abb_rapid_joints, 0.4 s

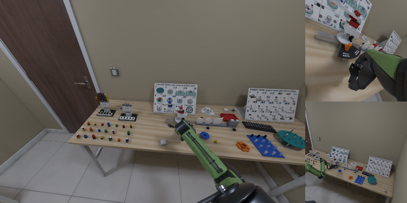R joints 5 36 105 -96 66, 448 -443 69, -5 -5 -100, 41 -91 3, 54, tips 15 12 124, 23 81 126, 6 81 125, -10 42 56. Torso joints 729. Base. Head -25 35. Camera 130 -37 702, 74 -35 -57, -42 -91 0
MoveAbsJ [4.8,36.4,104.9,-96.5,65.5], vmax, fine, tool0;
g_MoveTo 54.5;
Set_thumb [14.9,11.6,124.5];
Set_index [23.3,81.0,125.5];
Set_middle [6.5,81.1,124.9];
Set_ring [-10.0,42.4,56.0];
Set_torso [729.4];
Set_base [0.0,0.0,0.0];
Set_head [-25.1,35.1];

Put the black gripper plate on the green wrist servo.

MoveAbsJ [0.6,47.0,100.9,-82.4,65.7], vmax, fine, tool0;
g_MoveTo 39.5;
Set_thumb [15.6,23.4,123.5];
Set_index [22.8,75.1,124.9];
Set_middle [6.4,74.8,123.9];
Set_ring [-10.0,42.1,56.6];
